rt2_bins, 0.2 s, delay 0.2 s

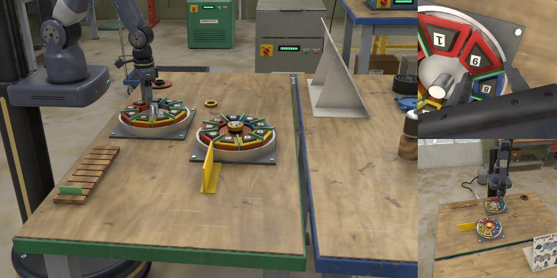R 365 -45 65, 0 0 -100, -50 86 -1, 57. Base. Camera 813 -1547 641, -14 89 -43, 99 14 -3

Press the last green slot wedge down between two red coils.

0 128 128 132 128 128 128 90 128 128 128
